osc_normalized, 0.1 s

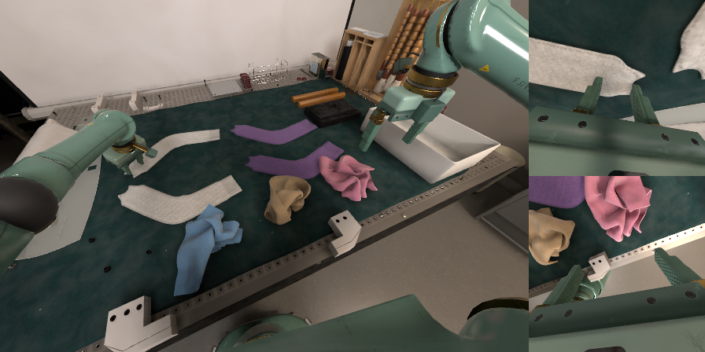R 431 -373 1027, 0 0 -100, 0 -100 0, 110. L 713 346 823, 22 30 -93, -81 59 0, 44. Base. Camera 175 -17 1290, 63 -15 -76, -22 -97 0

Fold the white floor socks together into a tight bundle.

[0.000, 0.000, 0.000, 0.000, 0.000, 0.000, -1.00, 0.008, -0.009, -0.010, 0.000, 0.000, 0.000, 0.20, 0.000, 0.000, 0.000]
